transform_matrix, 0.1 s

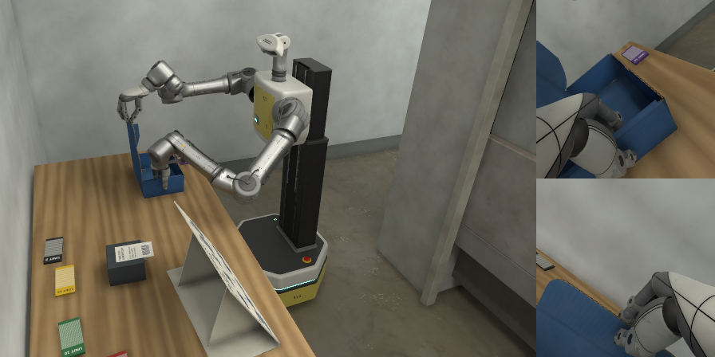R 713 3 295, 21 0 -98, 98 -1 21, 0, tips 17 41 134, 25 54 135, 5 55 135, -11 56 131. L 618 141 40, 1 5 -100, 8 100 5, 3, tips 18 -44 132, 25 -64 134, 6 -63 133, -11 -62 131. Base. Camera 916 1728 1009, -38 -78 -50, -91 41 5
right matrix: 0.012 0.977 0.211 0.713 1.000 -0.012 -0.002 0.003 0.001 0.211 -0.978 0.295; gripper: 0.000; thumb: 0.017 0.041 0.134; index: 0.025 0.054 0.135; middle: 0.005 0.055 0.135; ring: -0.011 0.056 0.131
left matrix: -0.997 0.077 0.007 0.618 0.078 0.996 0.053 0.141 -0.003 0.054 -0.999 0.040; gripper: 0.003; thumb: 0.018 -0.044 0.132; index: 0.025 -0.064 0.134; middle: 0.006 -0.063 0.133; ring: -0.011 -0.062 0.131
base: 0.000 0.000 0.000

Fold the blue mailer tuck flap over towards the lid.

right matrix: 0.021 0.962 0.272 0.711 1.000 -0.021 -0.005 0.002 0.001 0.272 -0.962 0.293; thumb: 0.020 0.073 0.118; index: 0.021 0.035 0.126; middle: 0.005 0.046 0.130; ring: -0.011 0.050 0.129
left matrix: -0.997 0.078 -0.001 0.617 0.077 0.995 0.059 0.142 0.005 0.059 -0.998 0.031; gripper: 0.000; thumb: 0.021 -0.072 0.118; index: 0.022 -0.047 0.128; middle: 0.006 -0.057 0.131; ring: -0.011 -0.060 0.130
